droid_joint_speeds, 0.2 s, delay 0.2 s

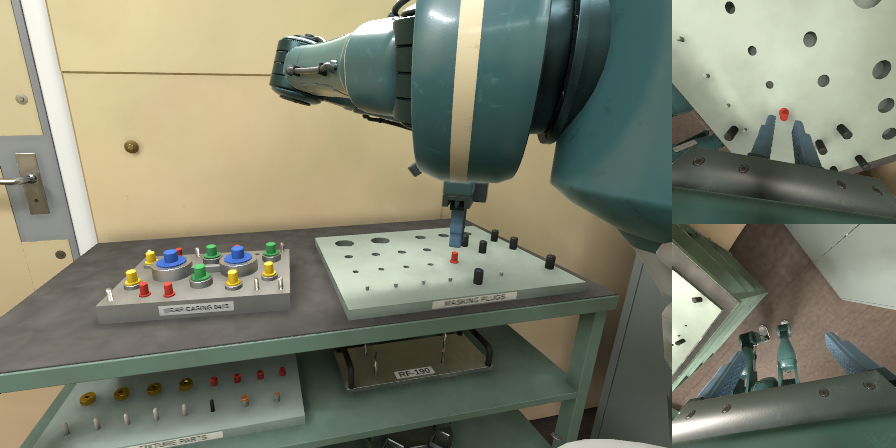R joints 107 53 -82 124 -69 101 -106, 341 -187 249, 0 0 -100, 0 -100 0, 110. L joints 100 51 -113 113 -90 74 -35, 414 215 68, 0 0 -100, 99 -11 0, 25. Torso joints 415. Base. Camera -270 210 292, 90 33 -29, 34 -94 -1

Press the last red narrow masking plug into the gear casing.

[0.00, 0.00, 0.00, 0.00, 0.00, 0.00, 0.00, 0.00, -0.16, -0.06, -0.11, -0.07, -0.17, -0.19, 0.04, 0.78, 0.000, 0.000, 0.000, 0.00]
